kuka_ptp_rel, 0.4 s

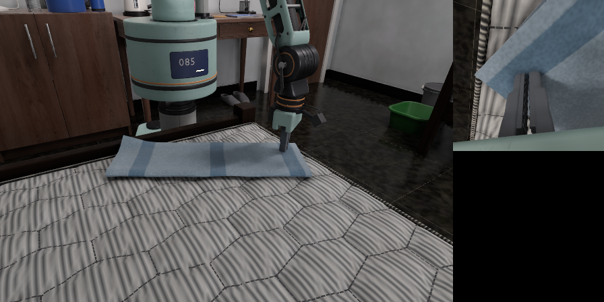R joints -1 70 3 83 -7 27 -21, 629 38 553, 0 0 -100, 50 -87 0, 3. Torso joints 29. Camera 1078 -413 914, -74 46 -50, 52 86 2

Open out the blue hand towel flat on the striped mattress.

PTP_REL {A1 -0.04, A2 0.88, A3 -0.02, A4 -0.76, A5 -0.02, A6 -0.09, A7 0.01}
GRIP(6.5)
